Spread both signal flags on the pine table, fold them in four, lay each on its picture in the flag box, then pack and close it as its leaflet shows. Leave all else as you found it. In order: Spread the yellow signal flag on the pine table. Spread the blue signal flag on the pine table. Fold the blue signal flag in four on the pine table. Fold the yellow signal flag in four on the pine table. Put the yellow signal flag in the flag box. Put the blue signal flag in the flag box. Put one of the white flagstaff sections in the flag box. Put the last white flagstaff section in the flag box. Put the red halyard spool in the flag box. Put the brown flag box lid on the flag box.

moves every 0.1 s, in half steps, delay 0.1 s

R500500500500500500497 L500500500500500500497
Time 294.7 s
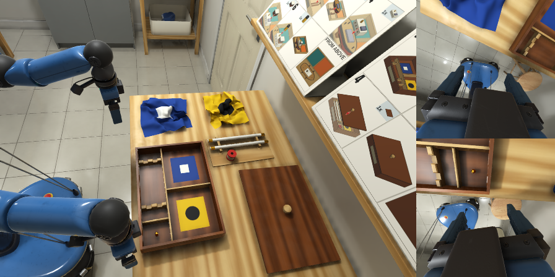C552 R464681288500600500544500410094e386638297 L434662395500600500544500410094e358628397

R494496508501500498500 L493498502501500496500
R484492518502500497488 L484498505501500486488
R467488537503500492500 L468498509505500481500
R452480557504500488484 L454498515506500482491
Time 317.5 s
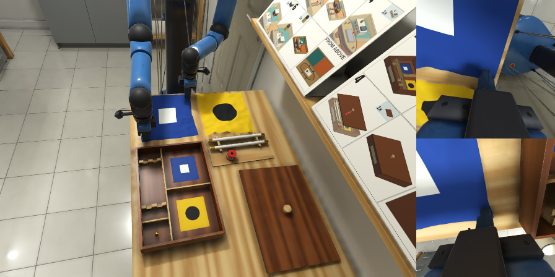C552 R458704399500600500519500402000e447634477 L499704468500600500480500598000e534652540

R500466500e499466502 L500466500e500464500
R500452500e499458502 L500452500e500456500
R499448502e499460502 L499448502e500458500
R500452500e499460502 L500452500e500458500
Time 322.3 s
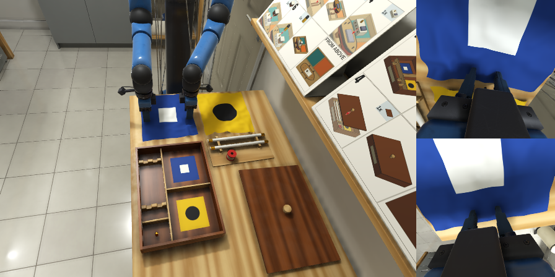C552 R454704430500600500519500402043e443631508 L502704439500600500481500598043e526619510

R500504493500500500490 L502506494
R500504493500500500490 L502506494
R500504493500500500490 L504506495500500500490
L502506497500500500490
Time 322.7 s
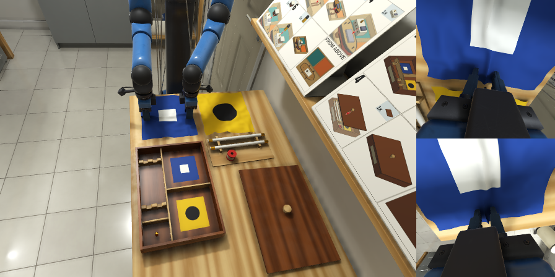C552 R455704429500600500519500402023e443631507 L502704438500600500481500598033e526618509

L501506498501500498490
hold
L502506501500500500490
L502506501500500500490
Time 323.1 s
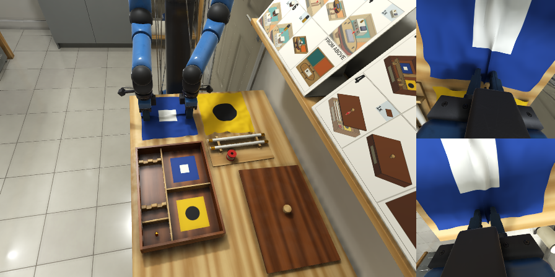C552 R455704429500600500519500402023e443631506 L502704438500600500481500598023e526618508

L502506501502500501490
R500504500500500500493
R500504500500500500493
R500504500500500500495 L500506503501500498493
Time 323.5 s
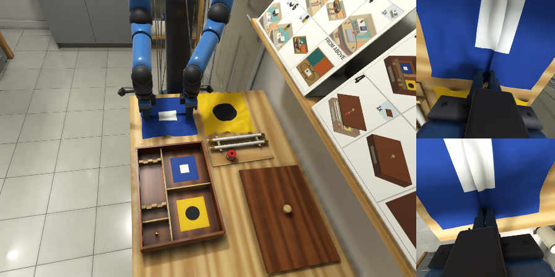C552 R455704429500600500519500402003e443631506 L502704437499600500481500598013e526618509

L500506503501500498493
L500506503500502500493
L500506503500502500495
hold
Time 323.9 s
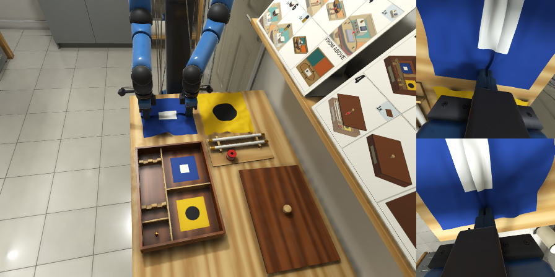C552 R455704429500600500519500402002e443631506 L502704437500600499481501598003e526618509

hold
hold
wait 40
R500496497496500499500 L500498500496500499500
R500488497490500497500 L501490498490500497500
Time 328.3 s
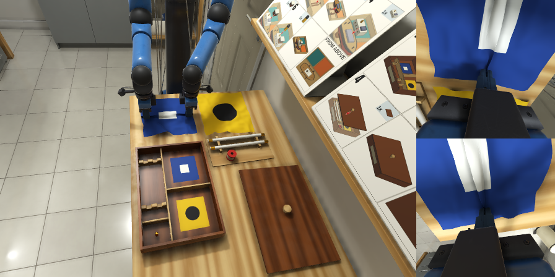C552 R455704429500600499519499402002e443631507 L502704437500600499482501598002e526618509

R501472496479500494500 L504472495480500497500
R501458496471500495500 L504458495471500495500
R500452493466500495500 L504452495465500493500
R501452488465500493500 L503452490463500492500
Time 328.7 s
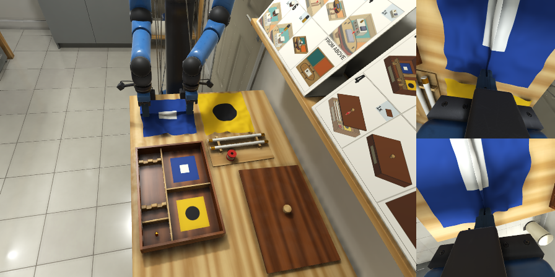C552 R455697427503598482518482403002e441633515 L502697436503598482482519597002e528624519

R502454481463500492500 L505454481465500493500
R504458475463500492500 L505458476465500493500
R503458472463500492500 L507458475463500492500
R502454474462500494500 L505456474463500492500
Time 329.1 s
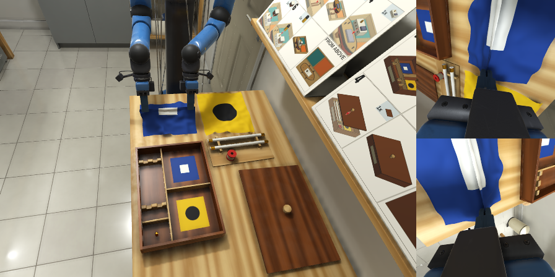C552 R455687423509589456517455412002e440635527 L504687432508589456483545588002e531630530

R505452474464500495500 L506452472463500492500
R505452474465500493500 L509452472465500493500
R503462480468500493500 L506460479469500494500
R499476494474500495500 L502476494474500495500
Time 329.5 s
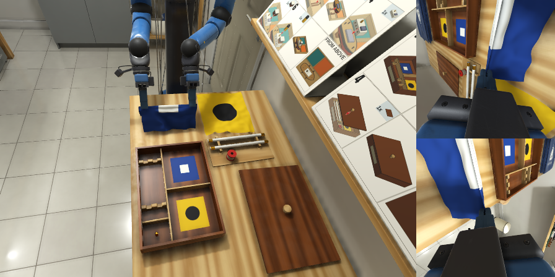C552 R456677417513574434514433427002e439635534 L505677426512574434486567573002e532632537

R494494518 L495496519484500498500
R490512543 L492512544
R490520560503500500500 L490520560504500501500
R488524569509500502500 L488524569509500502500
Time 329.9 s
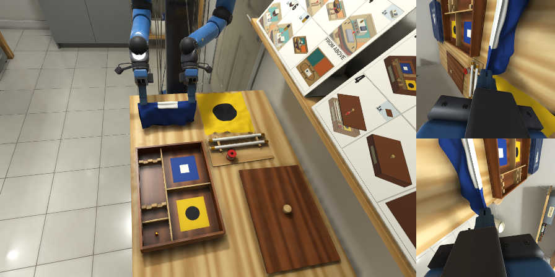C552 R455677423514568428513427433002e438635543 L504677432513568428487574567002e535634544

R487530570512500504500 L488528569512500501500
R488538566513500502500 L488536566514500501500
R489546557513500502500 L489546557515500504500
R490552550515500504500 L490554550515500504500
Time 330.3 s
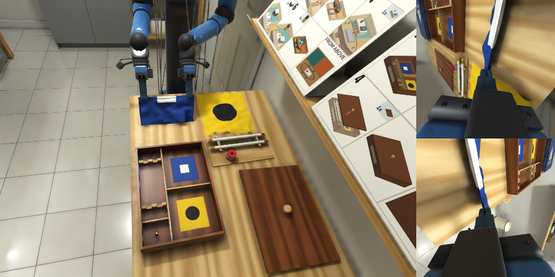C552 R452684438513574434514433427002e436633555 L501684447512574434486567573002e538635551

R491556541515500504500 L493558542514500501500
R495556534513500502510 L493556535513500502504
R495550526512500501504 L495548526510500503500
R496540522507500500512 L497538520509500502512
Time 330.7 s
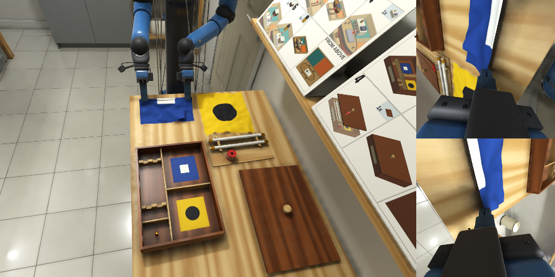C552 R451695446511580441515440421002e436632558 L500695455511580441485560579002e539635554

R496522515504500501500 L496522515
R497506510502500501509 L497506510502500501514
R498494509 L500496507
R498488509 L500488507
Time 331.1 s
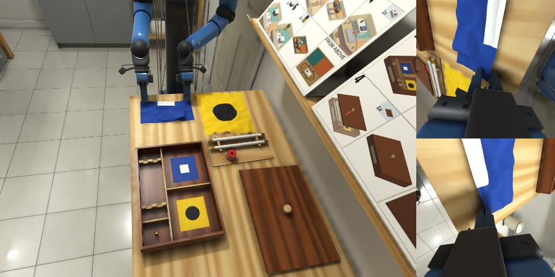C552 R450700449511582444516443419007e436632559 L499700459510582444485557581021e539635554

R497480510 L499480512
R498476513 L496476515
R499480512 L496480512
R500486510 L498486509
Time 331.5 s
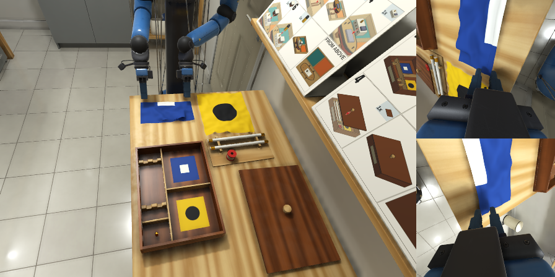C552 R449696452511582444516443419021e436631562 L498696461510582444485557581021e541635556

R499492504 L501492506
hold
R500500500 L500500500
hold
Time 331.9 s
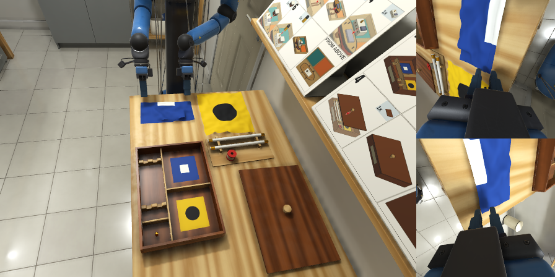C552 R449694453511582444516443419021e436630564 L498694462510582444485557581021e542635557

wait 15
R502498501
R511494498504500501500 L511494498503500500500
R525490497507500500500 L527490498507500500500
R552484492512500501500 L552484494513500502500
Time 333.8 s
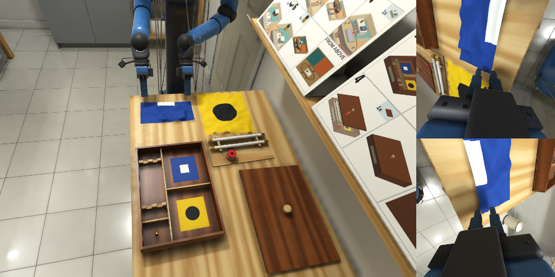C552 R450694453510583445516444418021e435631563 L499694462510583445485556581021e542635557

R576482490518500503503 L576480490518500503503
R592484487522500504500 L592484487522498504500
R599488485524500505507 L601488486524498505507
R603492483525498504500 L605492484524500505500
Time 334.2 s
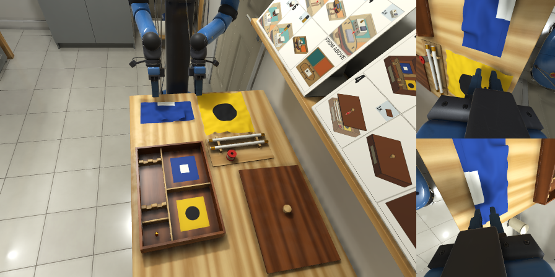C552 R462691451509588454517453413021e432633552 L512691461509588454484547587021e543635559

R605498484526498505511 L606498485523500503504
R604500486526500505500 L605500487523498503500
R604500486525500504505 L605500487525498504505
R604498486526498502500 L604500486525500504500
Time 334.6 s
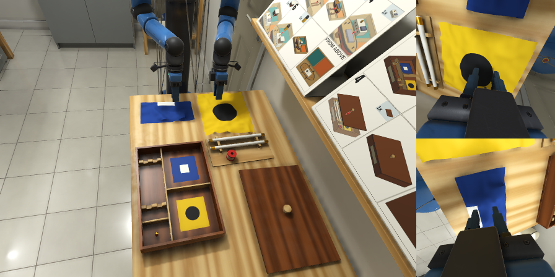C552 R488690447504596473518472406032e441635530 L538689457505596473482527594032e543635553

R604498486525498504504 L604500486525500504504
R599498485525500504500 L601498486523498503500
R590498488523500503500 L592498487520498503500
R567496491516500502500 L569498492516500502500
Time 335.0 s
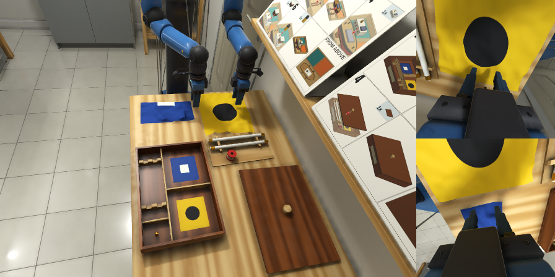C552 R511690444501600491519491402041e458630510 L561689454501600491481509598041e547633538

R544498495509500502500 L544498495512500501500
R518498499 L521496499
R504498501501500498503 L504496501501500498503
L499498502
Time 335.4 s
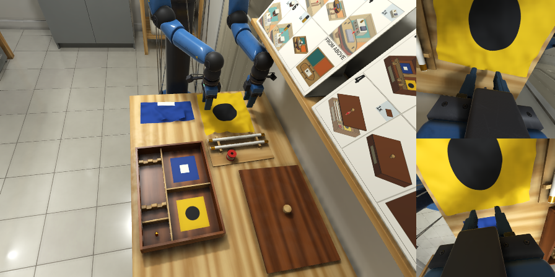C552 R521690442499600500519500402041e468624502 L572690453499600500480500598041e551630530

hold
hold
hold
hold
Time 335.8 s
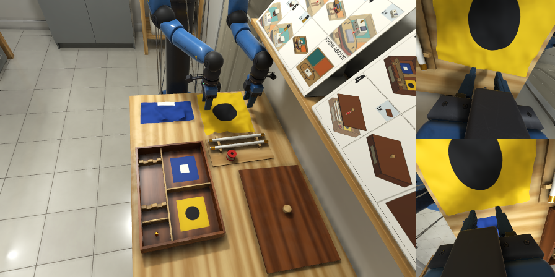C552 R521689443500600500519500402044e468624502 L572689453500600500481500598044e551630530

hold
hold
hold
R502508501 L499508502
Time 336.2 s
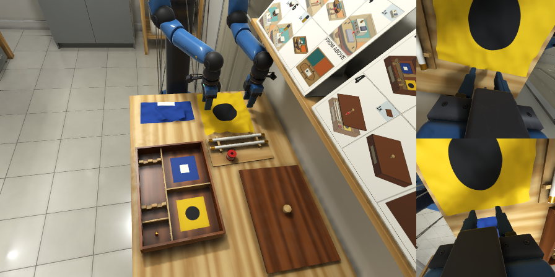C552 R521689443500600500519500402044e468624502 L572689453500600500481500598044e551630530

R502518501 L498520499
R502532504 L498532499500502500500
R502542504 L498540499
R502544504500502500500 L497544500
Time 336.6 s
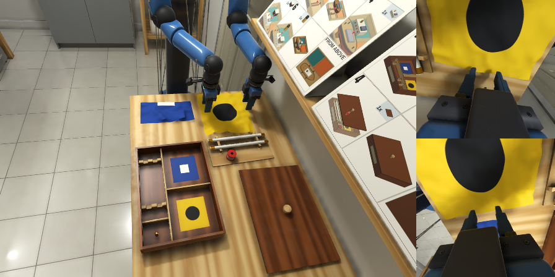C552 R522695443500600500519500402044e468624502 L572695453500600500481500598044e551630530

R502540501 L497540500
R500530500 L498530499
R500520500 L500522500
R500514500 L500514500
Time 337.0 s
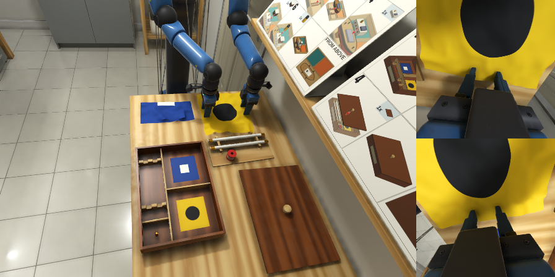C552 R522702443500600500519500402044e470623500 L571702452500600500481500598044e551630529

R500508500500500500497 L500506500500500500497
R499504502500500500496 L499504502500500500496
R499504502500500500509 L499504502500500500509
hold
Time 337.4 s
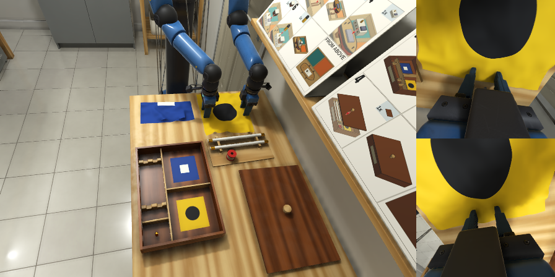C552 R522704443500600500519500402040e470622500 L571704452500600500481500598044e551629528

hold
hold
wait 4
R500504500500500500490 L501504498500500500490
R500506497500500500490 L501504498500500500490
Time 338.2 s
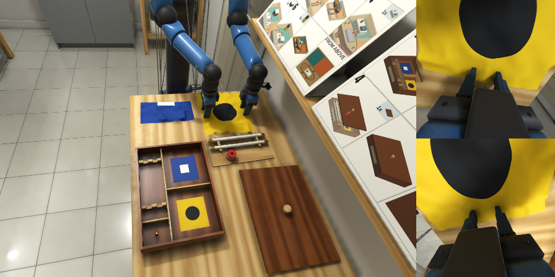C552 R522704443500600500519500402043e470623500 L571704452500600500481500598043e551630528

R501506496500500500490 L501504496500500500490
R499506494500500500490 L502504494
R499506494500500500490 L502504494502500501490
R499506494500500500490 L502504494500500500490
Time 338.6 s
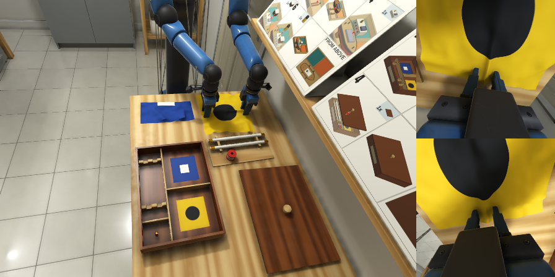C552 R522704443500600500519500402033e471622499 L571704452500600500481500598033e552629528

R501506496500500500490 L501504496500500500490
R500506497500500500490
R500506500
R499506502500500500493 L500504500500500500490
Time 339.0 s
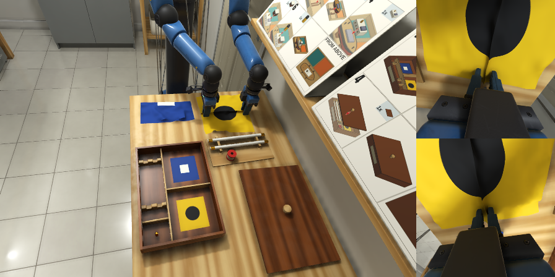C552 R522704442500600500519500402014e471622498 L571704451500600500481500598023e552629527

R499506502500500500493 L500504500500500500490
R499506502500500500495 L500504500500500500490
hold
L500504500500500500490
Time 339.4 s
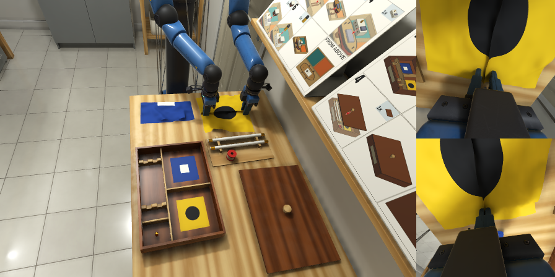C552 R522704442500600500518499402002e471622499 L571704451500600500481500598014e552629527

L500504500500500500493
L500504500502500501494
hold
L500504500500500500495
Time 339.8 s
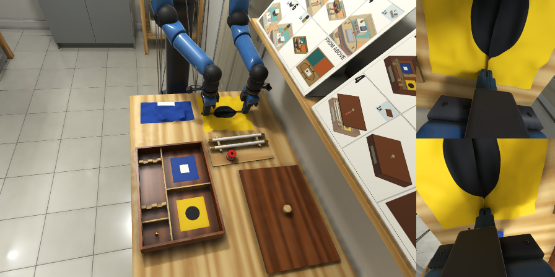C552 R522704442500600499519499402002e471622499 L571704451500600500481500598002e552629527

hold
hold
hold
R498498499496500499500 L500498500496500499500
R500488497488500499500 L501488498490500497500
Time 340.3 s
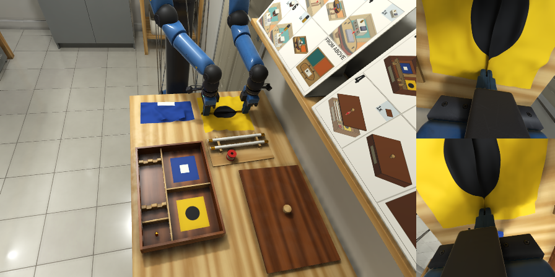C552 R522704442500600499519499402002e471622499 L571704451500600500481500598002e552629527

R501472496480500497500 L501472496478500496500
R499458494471500495500 L501458496471500495500
R499452492465500493500 L500452493466500495500
R501450488463500492500 L502452487463500492500
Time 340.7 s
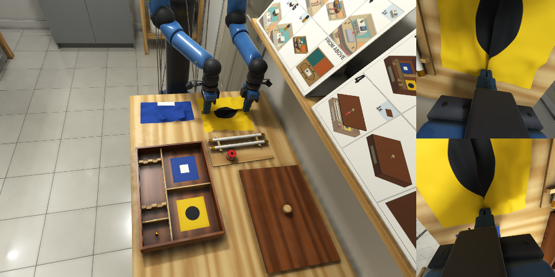C552 R523699441503599485518485403002e466627506 L572698450503599485482515597002e550632536

R503454482465500493500 L505456481463500492500
R505458476465500493500 L505458476465500493500
R505458474464500495500 L507456475465500493500
R505454474462500494500 L505454474463500492500
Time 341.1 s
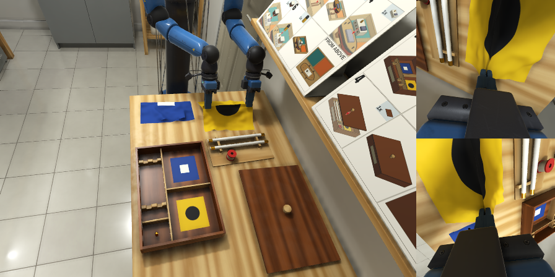C552 R523689438507592462517462409002e460631515 L572689447507592462483539591002e547635547

R505450471463500492500 L505452471463500492500
R503452472465500493500 L505452474465500493500
R503462482469500494500 L505462481469500494500
R501476496474500495500 L500476493474500495500
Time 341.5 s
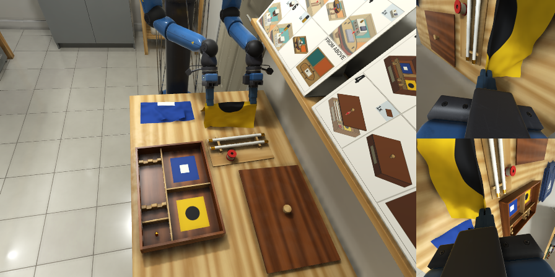C552 R524678431512576436514435425002e456633520 L574678440512576436486565575002e545635555

R497494518484500498500 L495496519484500498500
R492514544496500499500 L492512544
R488520562504500501500 L488520562503500500500
R486522568509500502500 L488522569509500502500
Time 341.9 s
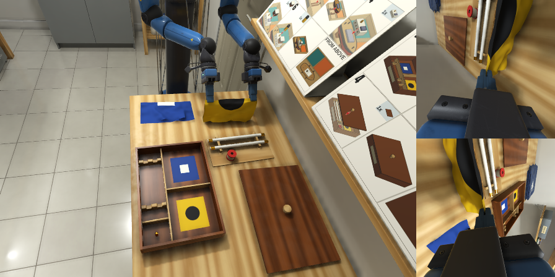C552 R524676435514568428513426434002e451634525 L573676444514567427487574566002e542635563

R486530568512500501500 L488528569513500502500
R487538563513500502500 L487538563513500502500
R489546557515500504500 L489548557513500502500
R491552551515500504500 L491552551515500504500
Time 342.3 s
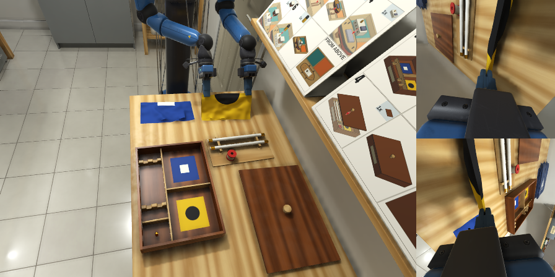C552 R521681448513572432513431429002e445635530 L570681457513573432487569571002e539634574

R493558542515500504500 L493556542516500502500
R493556535513500502510 L493556535513500502510
R495550526512500501504 L494550528510500503504
R496540522509500502512 L496540522507500500512
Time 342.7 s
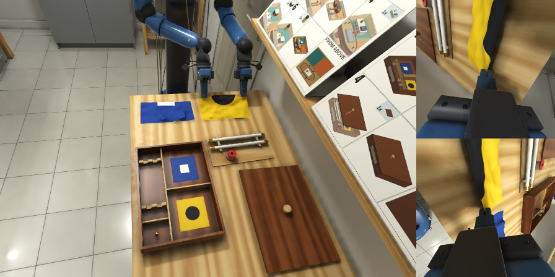C552 R519694459511580441515440422002e443635532 L568695468511580441485560579002e537633578

R496522515506500499500 L498522513504500501500
R498506509503500500519 L497508510503500500514
R500494507 L500494507
R500486507 L500486507
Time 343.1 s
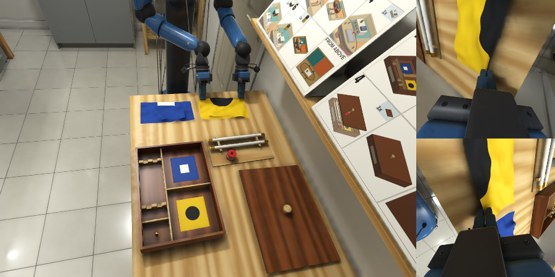C552 R518700463510583445515444419014e443635532 L568700472511582444485557581002e537633579

R497482510 L497480510
R496478515 L496478515
R496480515 L498480513
R497484510 L498484509
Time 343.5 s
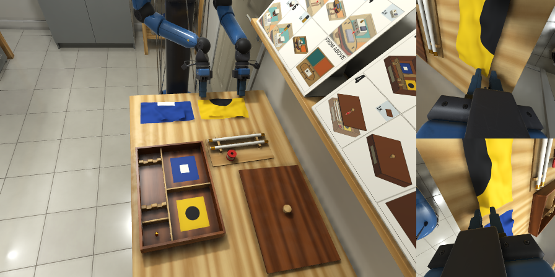C552 R518696465510583445515444419021e441635533 L567696474511582444485557581021e536632581

L499492504
R502498501
L500500500
hold
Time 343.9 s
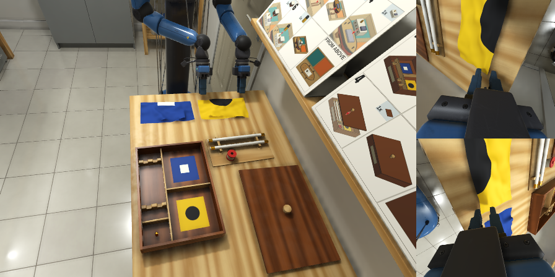C552 R518694466510583445515444419021e440635533 L567694476511582444485557581021e536632583

hold
hold
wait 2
R494496498501504498500 L498496499502496504500
R486492495505512496500 L494492495504488505500
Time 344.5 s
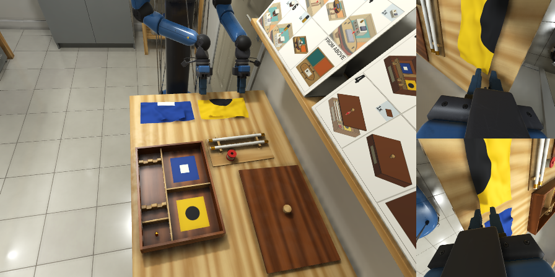C552 R518694466510583445515444419021e440635533 L567694476511582444485557581021e536632583

R476490489509524494500 L487488490506476509500
R466488482512534491500 L482486487509464512500
R460486480516542489500 L478488483511456516500
R457490477517546491506 L476490482512454517506
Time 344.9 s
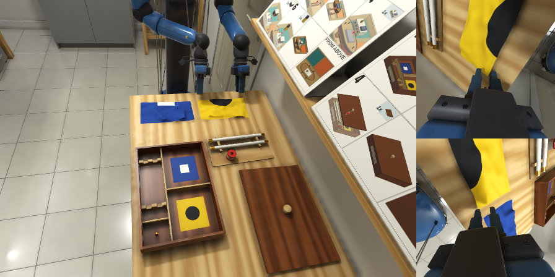C552 R513692464505586449499449414021e440635533 L565692474514586450467551579021e539633581

R455492476516548489500 L477492480512454517500
R453496477516548489512 L479496481512452517511
R451498478518546489500 L478498483512452517500
R454498478518546489505 L475498483511452518506
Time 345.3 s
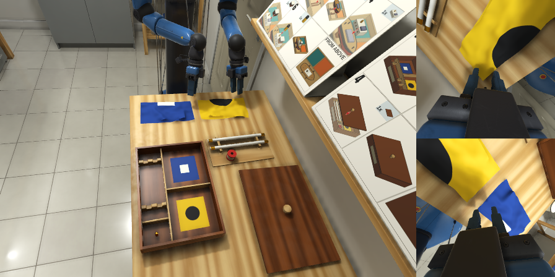C552 R504691460497591458468460414027e442635532 L560691470518591462439540568032e543635571

R454498478516546489500 L475498483511452518500
R454498478516546489506 L476498482512452517506
R454498478517548491500 L476496482512452517500
R456498479518548489506 L476496482512452517506
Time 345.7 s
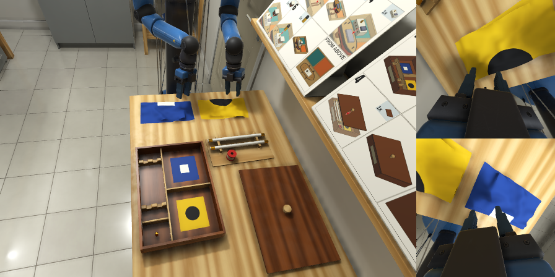C552 R494690455493596473436475427044e443635529 L555690466517596477413526543044e543635558

R457496477517546488500 L475498483511454518500
R457498477516544489505 L473498482511454518505
R460498480516544489500 L475498483512454517500
R463496482514542491500 L478496483511458516500
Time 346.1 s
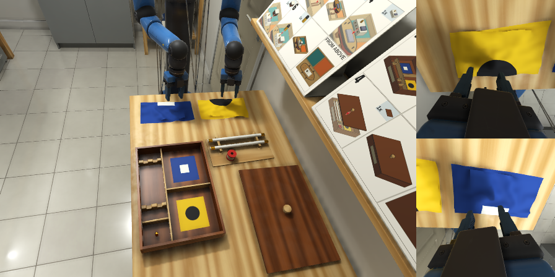C552 R483690449496599490411491456055e445635524 L549690462508599492401509506055e543634546

R471496485512530494500 L482496487507470510500
R483498489508520496500 L489498492505480506500
R491500496 L494498498502490504500
R497498500500502500503 L499498502500498503503
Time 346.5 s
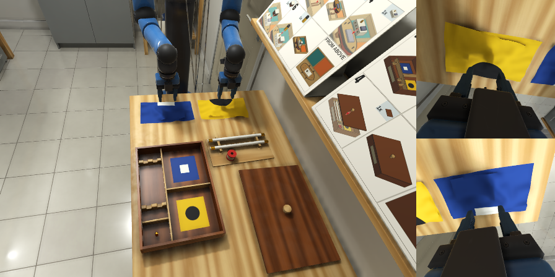C552 R476689446500600500402500479055e445634519 L544689459501600500402501482055e543633539

hold
L500500500500500500500
hold
hold
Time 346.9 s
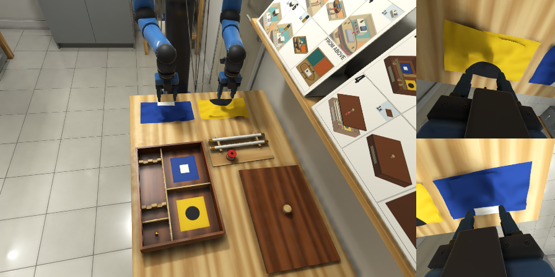C552 R476689446500600500402500480058e445634519 L544689459500600500402500480058e544633539

hold
R501508496 L501508496
R501518488 L503518490500502500500
R502530481500502500500 L502530481
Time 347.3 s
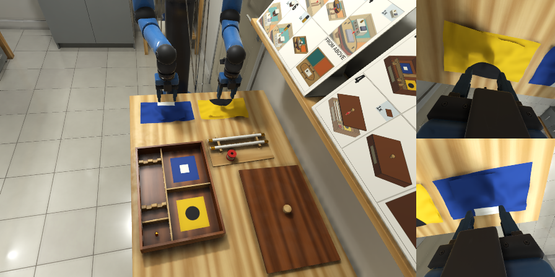C552 R476690445500600500402500480058e445634519 L544690459500600500402500480058e544633538

R501540476 L502540474498504499500
R501546478 L503542477
R501542483 L502542484500502500500
R500534493 L502534491
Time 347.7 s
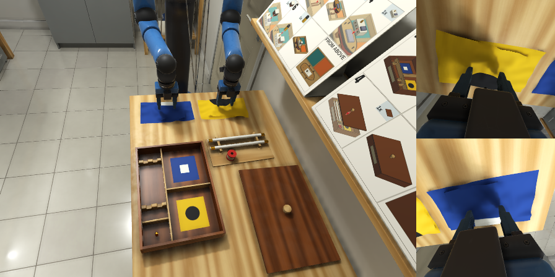C552 R476698441500600500402500481058e446633515 L545698454500600500402500483058e544632534

R501524498 L501524498
R499514502500500500497 L500514500497500500497
R499508502500500500496 L499508502500500500509
R499508502500500500509
